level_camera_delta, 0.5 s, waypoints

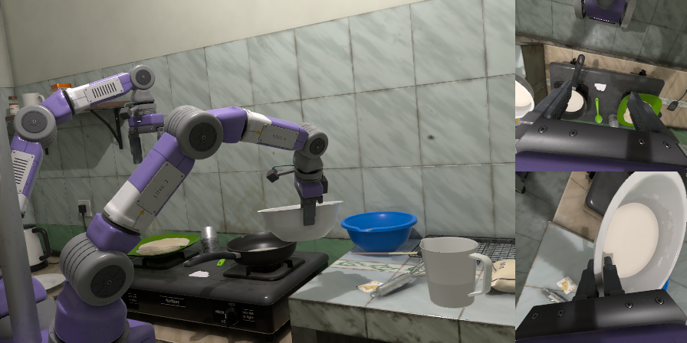R 99 280 1247, -6 91 40, -12 -41 90, 13. L -310 94 1382, 0 100 0, -84 0 54, 94. Camera 459, -1 12 99, 99 11 0

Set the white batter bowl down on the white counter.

R572562448516501501487 L499500500
